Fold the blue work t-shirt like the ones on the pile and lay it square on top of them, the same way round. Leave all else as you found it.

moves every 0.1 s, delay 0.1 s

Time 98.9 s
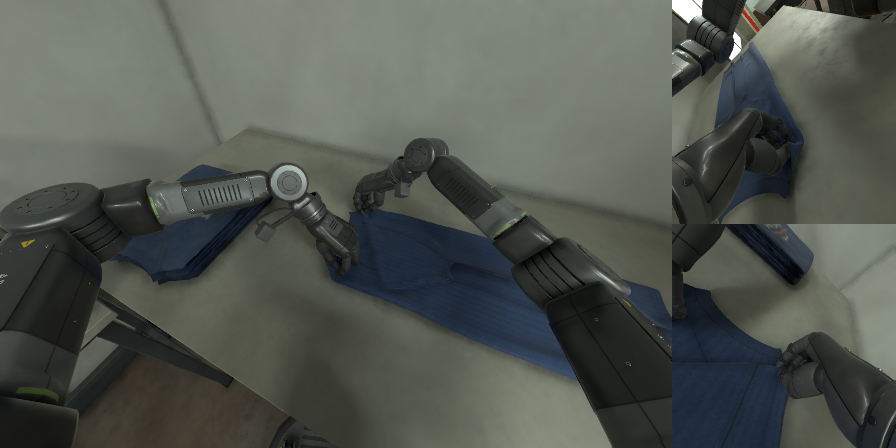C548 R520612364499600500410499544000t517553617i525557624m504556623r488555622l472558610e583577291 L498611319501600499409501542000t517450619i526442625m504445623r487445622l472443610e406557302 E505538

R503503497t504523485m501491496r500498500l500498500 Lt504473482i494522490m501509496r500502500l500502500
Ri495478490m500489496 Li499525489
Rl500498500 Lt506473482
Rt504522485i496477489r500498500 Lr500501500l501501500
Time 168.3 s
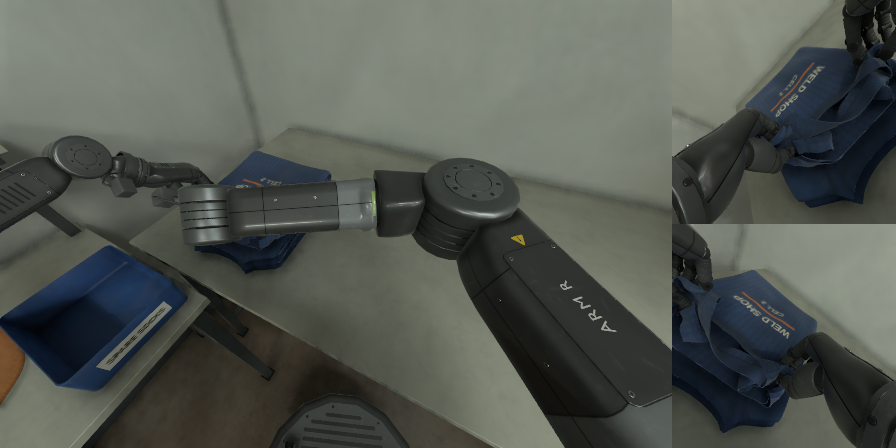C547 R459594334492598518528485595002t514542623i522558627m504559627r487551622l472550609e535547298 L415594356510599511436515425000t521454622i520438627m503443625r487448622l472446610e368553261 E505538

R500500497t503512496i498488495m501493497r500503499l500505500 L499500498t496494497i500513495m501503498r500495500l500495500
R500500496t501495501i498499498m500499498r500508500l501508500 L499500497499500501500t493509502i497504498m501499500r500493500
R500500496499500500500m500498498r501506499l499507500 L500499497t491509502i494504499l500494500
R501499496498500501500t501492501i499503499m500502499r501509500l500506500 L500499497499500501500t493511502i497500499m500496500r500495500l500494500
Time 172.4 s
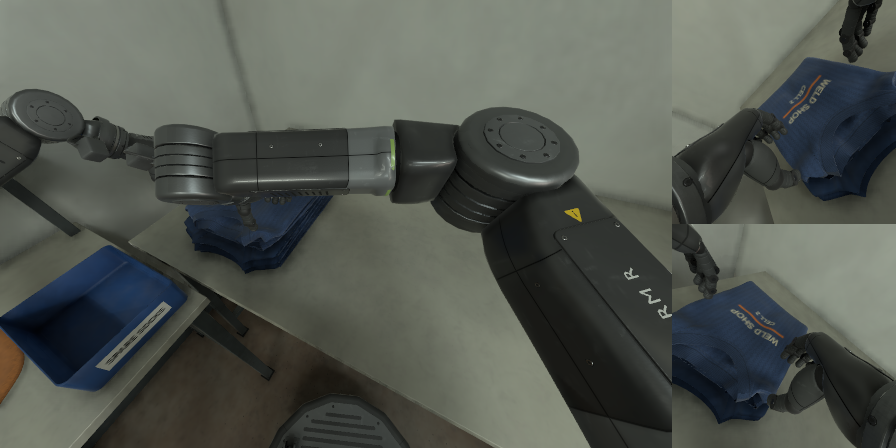C547 R461579332490599512527491596060t514509625i521584625m504584626r487585622l473586610e538533297 L414578356507600507436510424060t514490624i521415626m504415625r487416622l473413609e369550264 E505538

L502488502
L501496500
hold
hold
R498501498495500501500e496496498 L501503496496499504500
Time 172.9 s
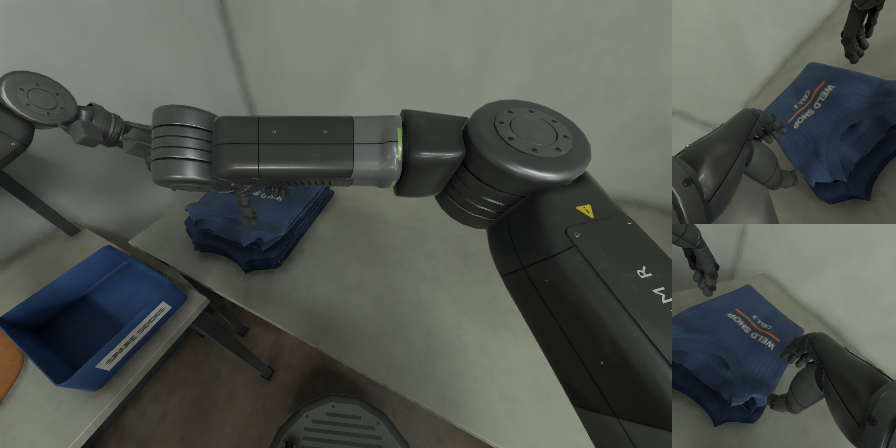C547 R462576333490599512527491596060t514509625i521584625m504584626r487585622l473586610e539532296 L414575357507600507436510424060t514490624i521415626m504415625r487416622l473413609e370549266 E505538

R496504498489501502500e494495497 L500508494491498508500
R494506498486501502500e491501498 L501511494489497510500
R494507499485501502500e490506499 L501511495489496510500
R495507499485501502500 L500511494488496509500
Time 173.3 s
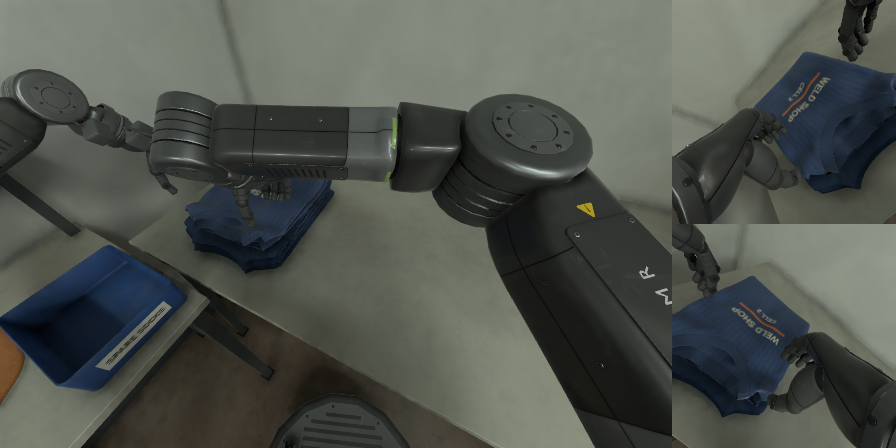C547 R460577332488599501528502596060t514509625i521584625m504584626r487585622l473586610e537531296 L414577355499600498437498422060t514490624i521415626m504415625r487416622l473413609e372548269 E505538

R495507498486501503500e490505499 L500510494488497509500
R497510498486501503500e492504499 L501512495489497509500
R499513498487501503500e494506500 L502516496490497509500
R499517498491501502500 L502520496493498506500
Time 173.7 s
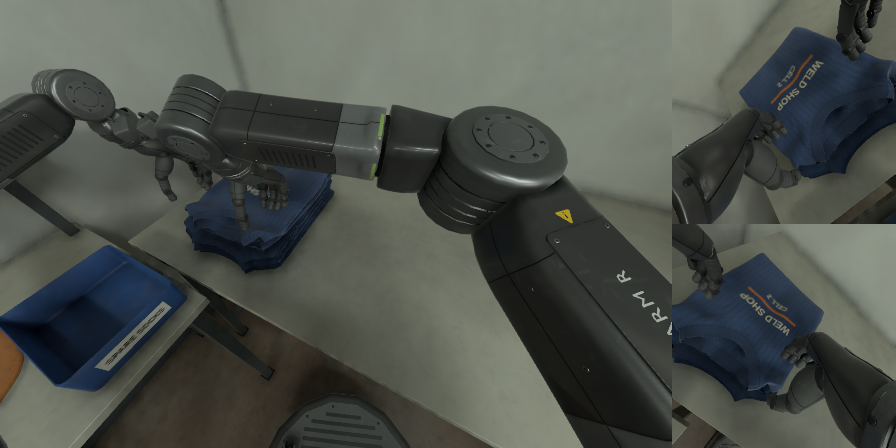C547 R458581331485597482529522593060t514509625i521584625m504584626r487585622l473586610e534533295 L413582353487598482442478421060t514490624i521415626m504415625r487416622l473413609e375546274 E505538

R499518496 L500520495
R498512492 L498514492499500501500
R497505489 L495506490
R497500488 L495500489
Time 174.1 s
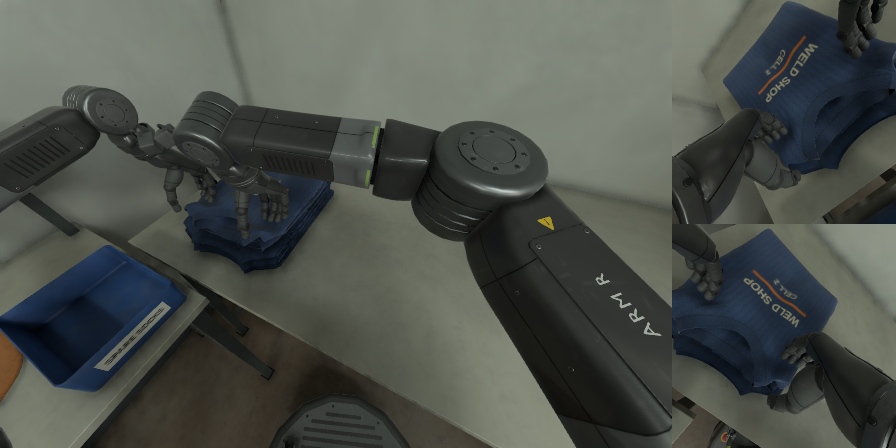C547 R456587329483595474529530591060t514509625i521584625m504584626r487585622l473586610e533536296 L412590351482595475445469422060t514490624i521415626m504415625r487416622l473413609e376548275 E505538

R497500488 L495499489
R497500489 L495499489
R497500489 L494500489
R497500488 L494500489
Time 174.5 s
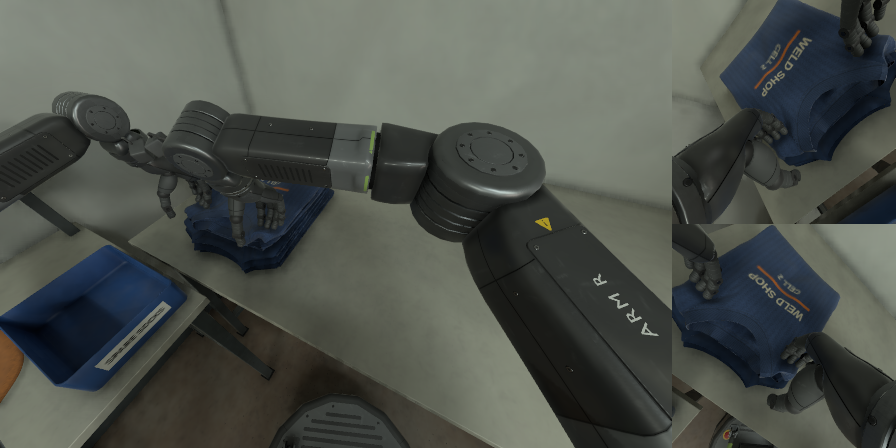C547 R455588325483595474529530591060t514509625i521584625m504584626r487585622l473586610e533537296 L410590346482595475445469422060t514490624i521415626m504415625r487416622l473413609e373548270 E505538

R497500488 L494500488
R497500488 L495499488i500501499
R497501488 L495499488
R497501488 L495499488
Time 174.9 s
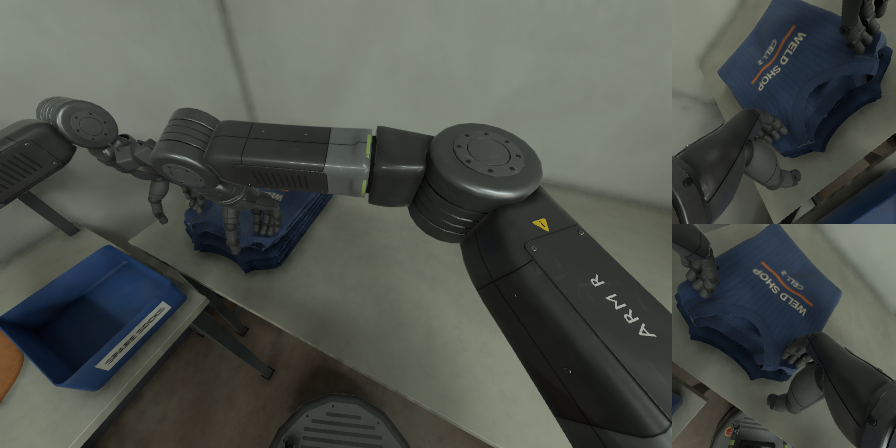C547 R453588321483595474529530591060t514509625i521584625m504584626r487585622l473586610e532537296 L408591343482595475445470422060t514490624i521415625m504415625r487416622l473413609e371549267 E505538

R497500489 L494499488
R497500488 L495499489i500500501
R497500488 L495500490
R497500488 L495500489
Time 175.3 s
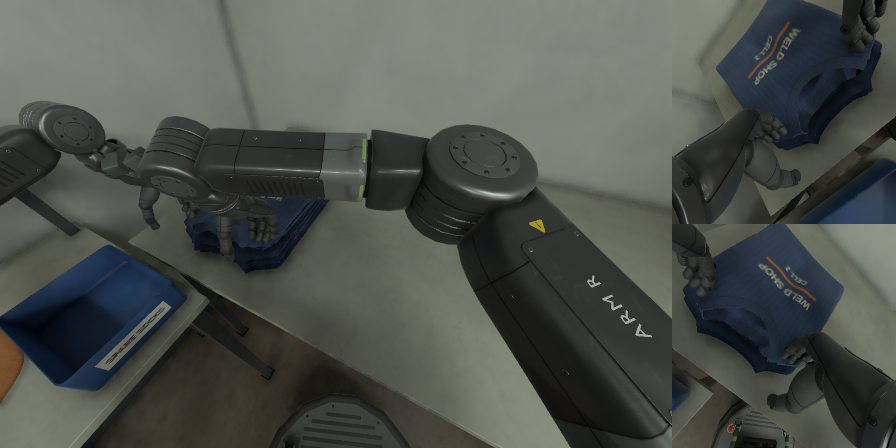C547 R452589317483595474529530591060t514509625i521584625m504584626r487585622l473586610e531537296 L405591339482595475445469422060t514490624i521416625m504415625r487416622l473413609e369549263 E505538

R497499488 L495500489
R497499488 L495499489
R497500488e494498498 L495499489
R497500488e494497497 L494499489e495498489
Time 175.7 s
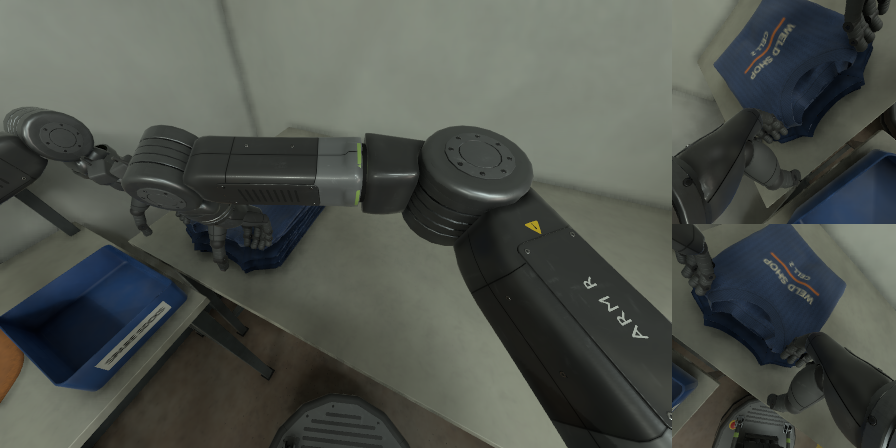C547 R450589312483595474529530591060t514509625i521584625m504584626r487585622l473586610e530537295 L403592334482595475445469422060t514490624i521416626m504415625r487416622l473413609e367550258 E505538

R497499489 L495497490
R499491494 L498488495
R502483500e496486496 L502481500
R503476504e498478494 L504475504
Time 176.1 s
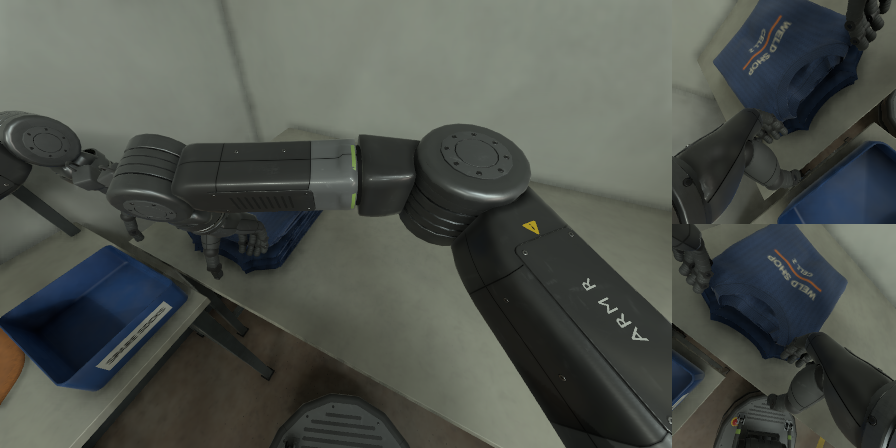C547 R449589310483595474529530591060t514509625i521584625m504584626r487585622l473586610e529536295 L401591332482595475445469422060t514490624i521416626m504415625r487416622l473413609e366550256 E505538

R504475505e499478494 L504473505
R504476503e499483495 L505473504
R504476503e499484494 L505474504e503498506
R504474503e499480492 L505472504e505489510
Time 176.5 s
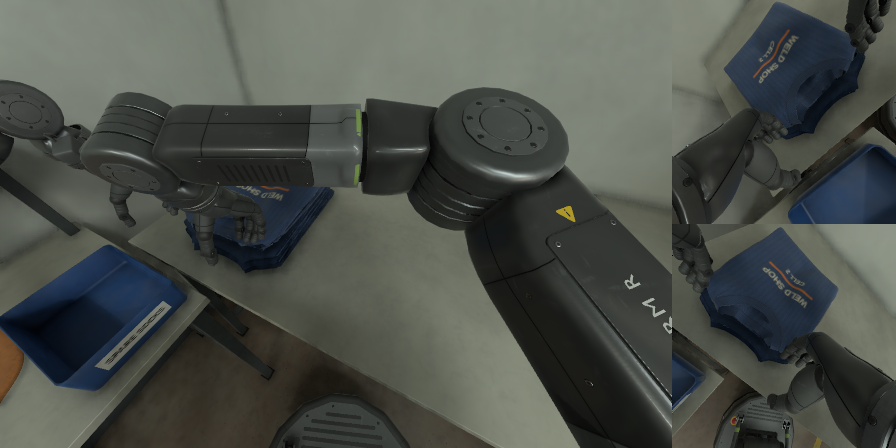C547 R450579311483595474529530591060t514509625i521584625m504584626r487585622l473586610e530526292 L402579334482595475445469422060t514490624i521416626m504415625r487416622l473413609e368547260 E505538

R505476503e499482493 L505474504e506490511
R504484502 L504482503
L502492501
hold
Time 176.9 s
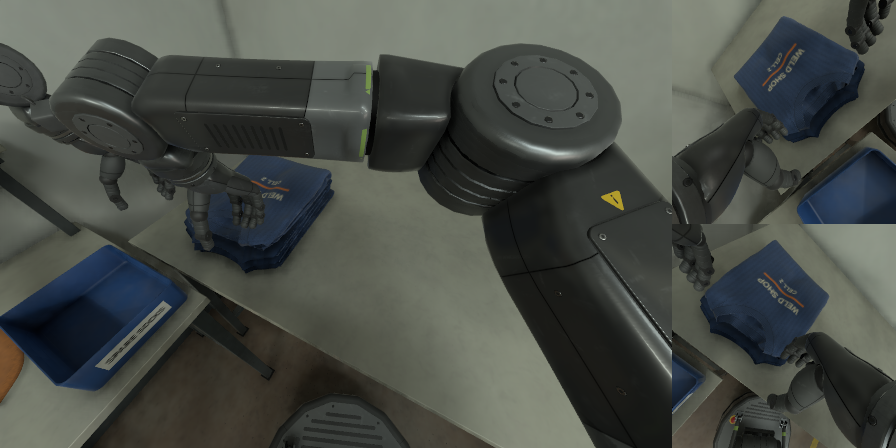C547 R451571313483595474529530591060t514509625i521584625m504584626r487585622l473586610e530521291 L403572336482595475445469422060t514490624i521416626m504415625r487416622l473413609e370544264 E505538

hold
hold
Lt505498501i500496499
Lt531482499i501482497m500489502r500495500l499499500
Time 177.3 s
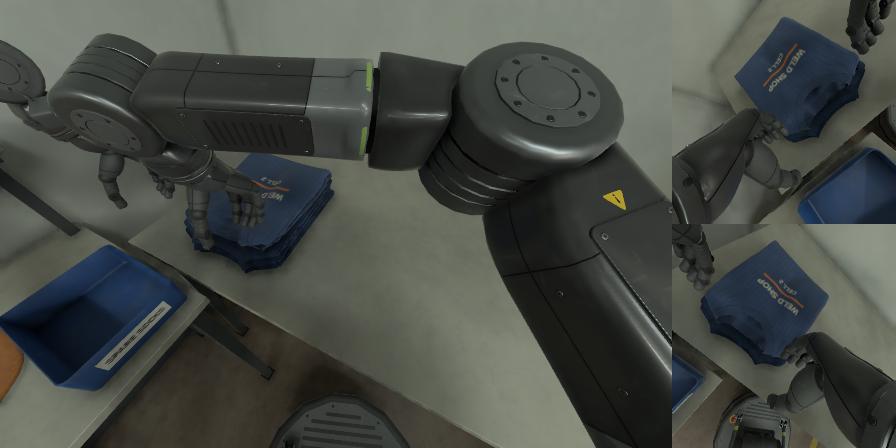C547 R451571313483595474529530591060t514509625i521584625m504584626r487585622l473586610e530521291 L403572336482595475445469422060t515490624i521416626m504415625r487416622l473413609e370544264 E505538

Lt552458486i503463489m500465498r499480499l497492498
Lt549437468i504455480m501450490r497459490l493481492
Lt518429455i504464479m501453482r496455483l490474485
Lt488443461m501471484r497464479l491477483
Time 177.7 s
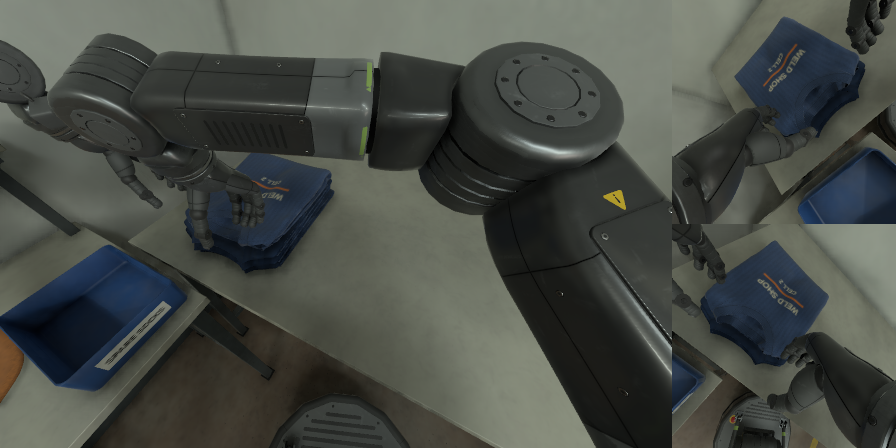C547 R451571313483595474529530591060t514509625i521584625m504584626r487585622l473586610e530521291 L403572336482595475445469422047t575428596i525368607m504365617r484376614l466395601e370544264 E505538

Lt484469479i501491492r498484489l494483484
Lt491490492i501494494m500491491r499491492
Lt494497499r499495495
Rt505502500i500504500m500501500 Lt496499500r500497496
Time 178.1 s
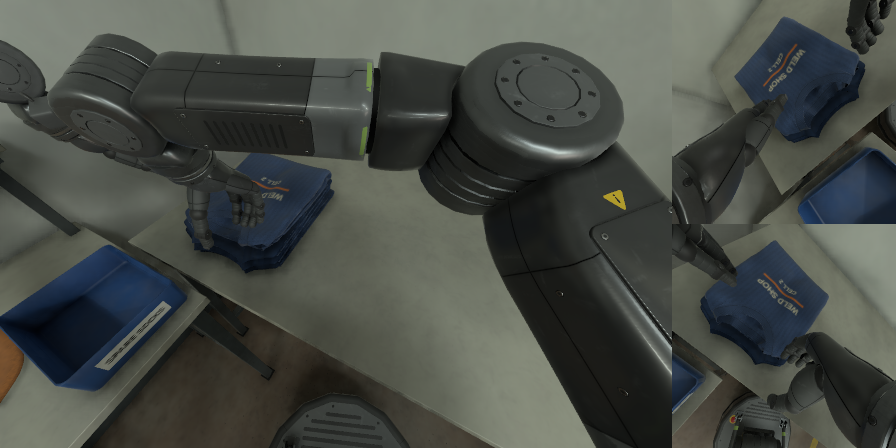C547 R451571313483595474529530591060t514509625i521584625m504584626r487585622l473586610e530521291 L403572336482595475445469422029t559397574i527357598m505348604r482356599l460378586e370544264 E505538

Rt531519499i501516498m500511501r500505500l500501499 Lt497499501
Rt552543486i503537489m500534499r499515500l497508497
Rt549563468i505547479m500552488r497536493l493518492
Rt518571455i504539476m500552478r496551479l490526485
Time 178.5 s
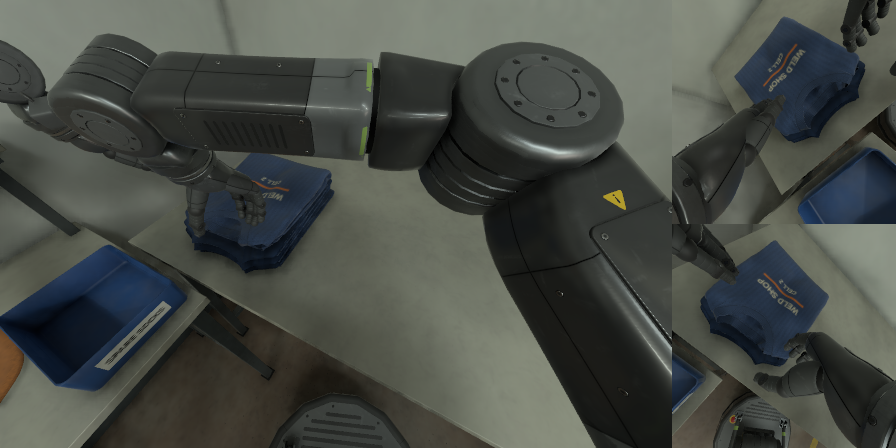C547 R451571313483595474529530591058t558536619i523612620m504608627r487595622l471591608e530521291 L403572336482595475445469422030t556396575i527357597m505347602r482355597l460378585e370544264 E505538

Rt491555462i503522482m500534479r496541478l492524483 Lt501500500
Rt483530480r498521484l494519484
Rt488512493i501504496m500505494r499507493
Rt493504498m500502497
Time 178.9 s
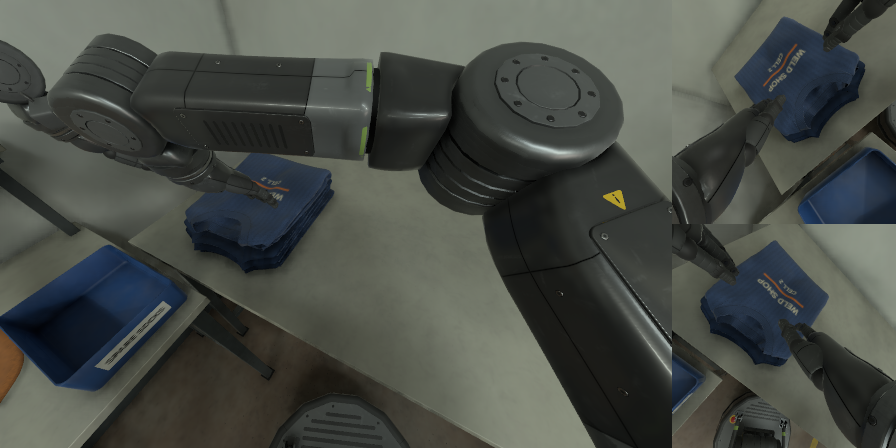C547 R451571313483595474529530591031t559602575i527643598m504653603r483643599l460622586e530521291 L403572336482595475445469422030t557397575i527357597m505347602r482355597l460378585e370544264 E505538

R503501503503499499500m500501498 Lt498499500
R506505510507497498500t498501500
R508508516511496497500
R508510519513496497500 Lt501500500
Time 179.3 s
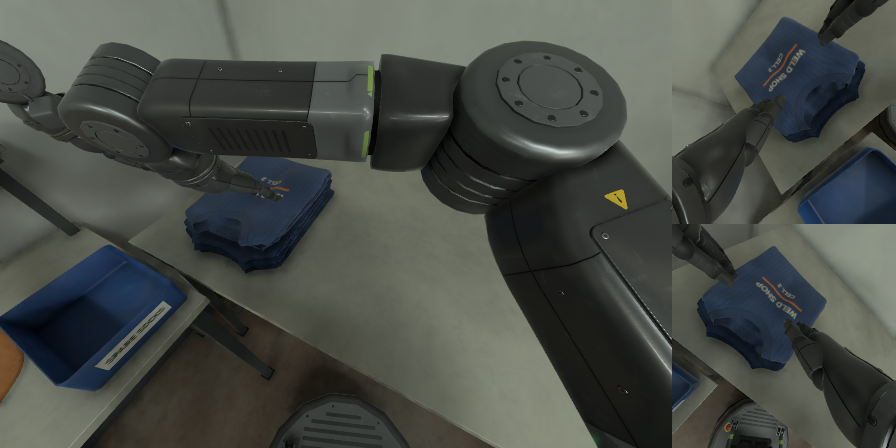C547 R453574317486597481527522594030t556604574i527644597m504653602r482645598l460623585e531521291 L403572336482595475445469422029t556396575i527357597m505347602r482355597l460378585e370544264 E505538

R508511519514496497500
R508512520514496497500e502510505
R509512520513496497500t501500500e505515508 Lt499500500
R509511521513496497500e504519508 Lt498499500
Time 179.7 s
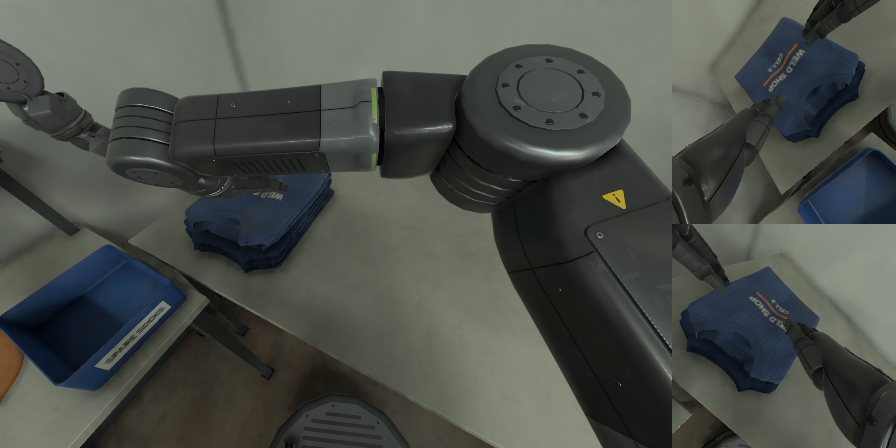C547 R456578326492600498522503597030t556604574i527644597m504653601r482645598l460623585e533524293 L403571335482595475445469422030t557397574i527357597m505347602r482355597l460378585e370544263 E505538

R509509521513495497500e505516507
R510512521513495496500t499500500e506520508 Lt500499500
R510512523513496497500t498501500e506521508 Lt500500499
R509513524514496497500e507524508 Lt501500500
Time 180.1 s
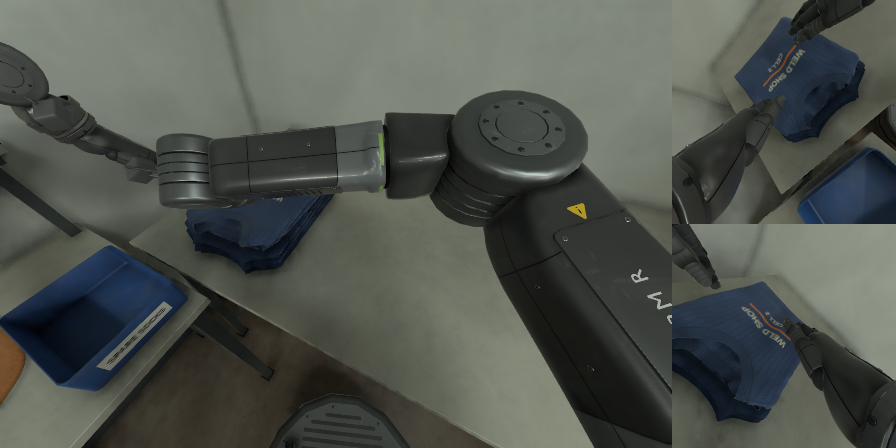C547 R459583334496599513516488598030t557603574i527644597m504654601r482645598l460623585e535529295 L403572336482595475445469422030t556396574i527357597m505347602r482355597l460378585e370544264 E505538

R508512524514496497500t499500500e506525507 Lt499500500
R508512523514496497500e506527506
R509513524513496497500e507531506 Lt499500500
R509513525513496497500e509533505 Lt498499500
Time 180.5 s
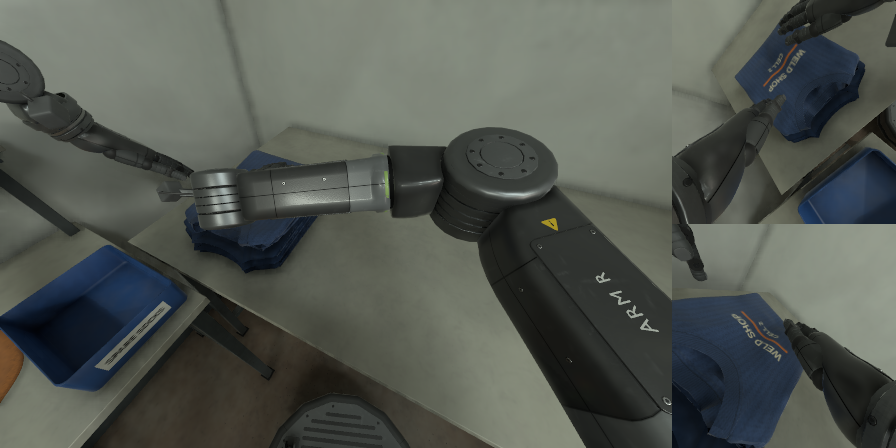C547 R462589347499594533509467594030t556604574i527644597m504654601r482645598l460623585e539542299 L403572336482595475445469422030t557397574i527357597m505347602r482355597l460378585e370544264 E505538

R510515526513496497500e509537505
R511513526514496497500t500501500e510536503
R510513525511496498500e509533501 Lt501500500
R508509524507498499500e505527499 Lt501500500
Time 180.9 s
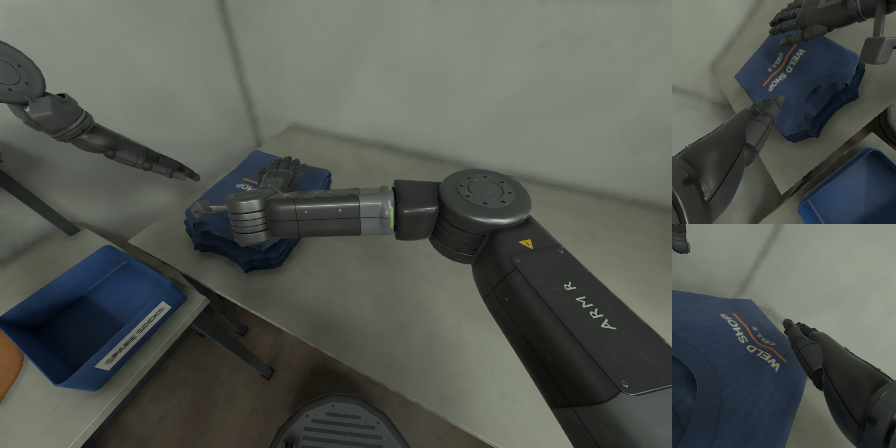C547 R466593356500588547503453588030t556604574i527644597m504654601r482645598l460623585e543552300 L403572336482595475445469422029t555396574i527357597m505347602r482355597l460378585e370544263 E505538

R507506523e501523499
R505506521501500500500e500518498 Lt501500500
R505507519
R504508518
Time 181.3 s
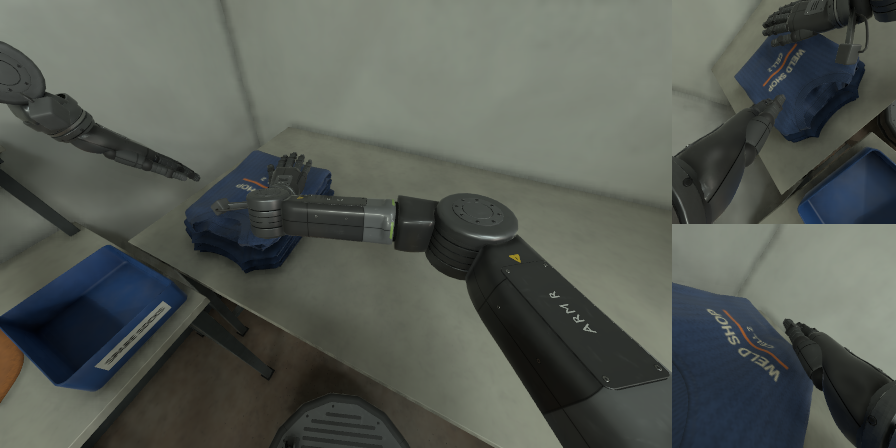C547 R468597366501587550501450587030t556604574i527644597m504654601r482645598l460623585e544562299 L403572336482595475445469422030t557396574i527357597m505347602r482355597l460378585e369544263 E505538

R504512515 Lt499500500
R503516513
R503515508
R502507504
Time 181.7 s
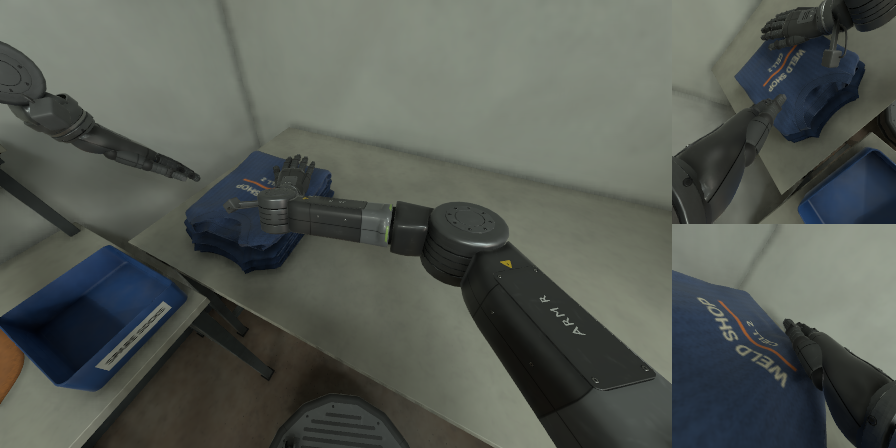C547 R469602372501587550501450587030t556604574i527644597m504654601r482645598l460623585e543565299 L403572336482595475445469422030t557397574i527357597m505347602r482355597l460378585e369544263 E505538

Lt498499500
R501498499 Lt500500501
Lt501500500
Lt499500500
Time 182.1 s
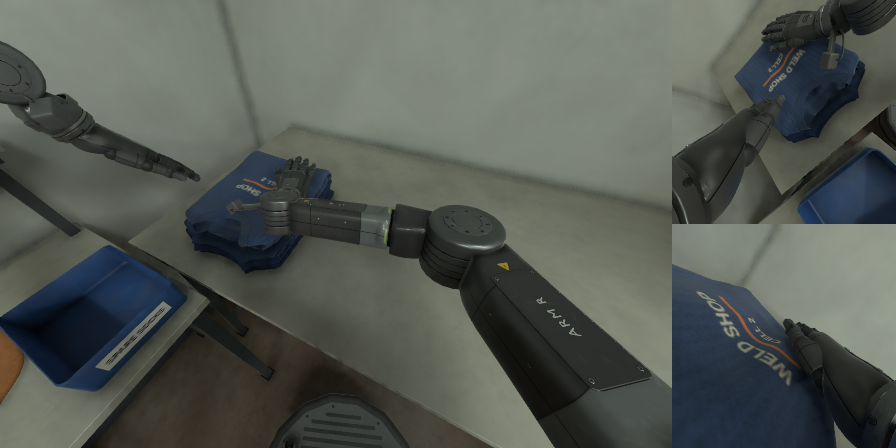C547 R469604373500586550501450586030t556604574i527644597m504654601r482645598l460623585e543566299 L403572336482595475445469422030t557396574i527357597m505347602r482355597l460378585e369544263 E505538

R501502499 Lt500500499
R501504499 Lt499500500
R501506499
R501506499
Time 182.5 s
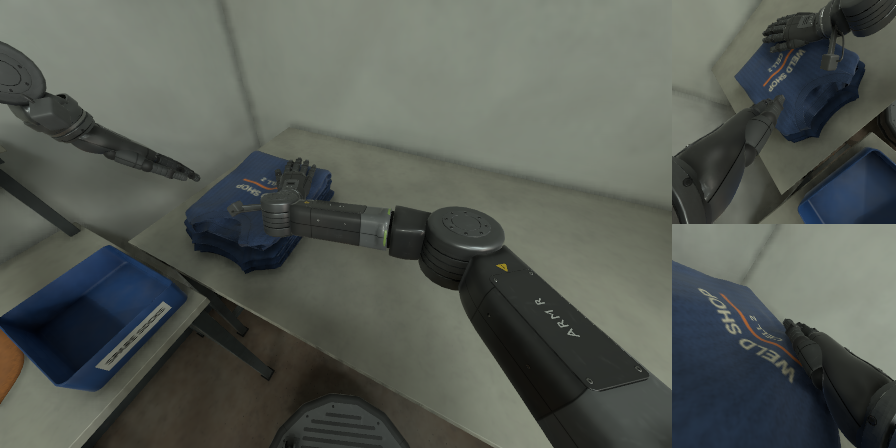C547 R469605373500586550501450586030t556604574i527644597m504654601r482645598l460623585e543567298 L403572336482595475445469422029t556396574i527357597m505347602r482355597l460378585e369544263 E505538

R501507499
R501506499
R501506499
R501506499
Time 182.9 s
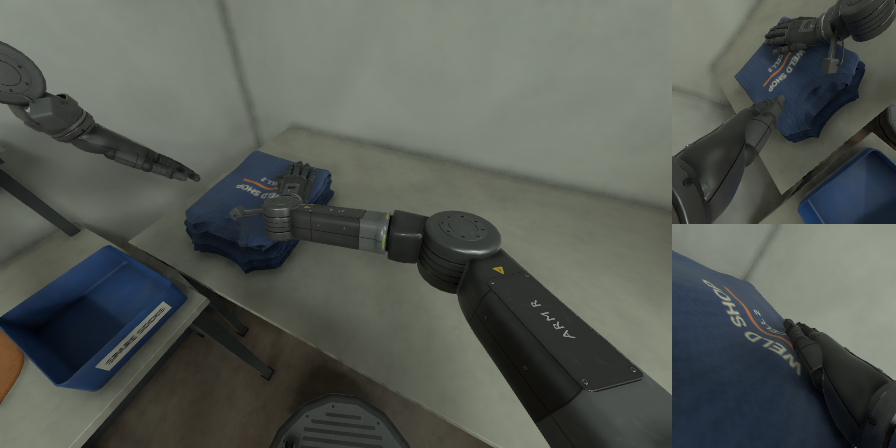C547 R469608373501586550501450586030t556604574i527644597m504654601r482645598l460623585e543569298 L403572336482595475445469422029t555396574i527357597m505347602r482355597l460378585e369544263 E505538

R501507499
R501506499
R501506499
R501506500
